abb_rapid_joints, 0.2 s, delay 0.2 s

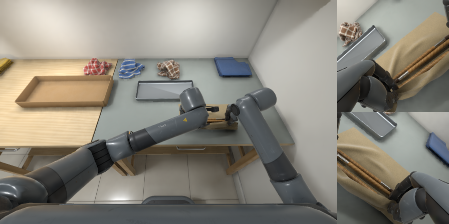R joints 0 30 -10 116 24 -90 21, 478 -292 44, -30 0 -95, 95 0 -30, 0, tips 18 46 121, 24 58 125, 6 54 123, -14 43 57. L joints 36 8 -59 93 17 -94 70, 477 -96 44, -30 0 -95, -95 0 30, 0, tips 18 -45 120, 24 -58 125, 6 -54 122, -14 -43 56. Torso joints 664. Base. Head 0 54. Camera 123 0 628, 58 0 -81, 0 -100 0
T_ROB_R: MoveAbsJ [0.4,30.1,-10.3,116.0,24.0,-89.6,21.4], vmax, fine, tool0;
T_ROB_R: g_MoveTo 0.0;
T_ROB_R: Set_thumb [17.5,45.8,120.6];
T_ROB_R: Set_index [24.4,57.7,124.7];
T_ROB_R: Set_middle [5.6,54.1,123.2];
T_ROB_R: Set_ring [-13.6,42.9,56.7];
T_ROB_L: MoveAbsJ [36.4,7.9,-59.3,93.0,17.3,-94.5,69.7], vmax, fine, tool0;
T_ROB_L: g_MoveTo 0.0;
T_ROB_L: Set_thumb [18.0,-45.4,120.3];
T_ROB_L: Set_index [24.5,-58.1,124.6];
T_ROB_L: Set_middle [5.6,-54.2,122.3];
T_ROB_L: Set_ring [-13.5,-42.5,56.4];
Set_torso [663.8];
Set_base [0.0,0.0,0.0];
Set_head [0.0,54.4];

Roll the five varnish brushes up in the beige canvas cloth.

T_ROB_R: MoveAbsJ [6.5,30.1,-11.1,109.6,27.2,-93.9,20.7], vmax, fine, tool0;
T_ROB_R: Set_thumb [21.6,72.6,105.6];
T_ROB_R: Set_index [22.5,38.7,116.4];
T_ROB_R: Set_middle [5.6,40.2,115.7];
T_ROB_R: Set_ring [-13.4,42.5,56.1];
T_ROB_L: MoveAbsJ [41.6,8.0,-58.3,87.3,26.6,-93.6,68.7], vmax, fine, tool0;
T_ROB_L: g_MoveTo 0.1;
T_ROB_L: Set_thumb [21.9,-71.0,106.0];
T_ROB_L: Set_index [22.5,-39.1,116.3];
T_ROB_L: Set_middle [5.6,-42.9,116.1];
T_ROB_L: Set_ring [-13.4,-42.5,56.4];
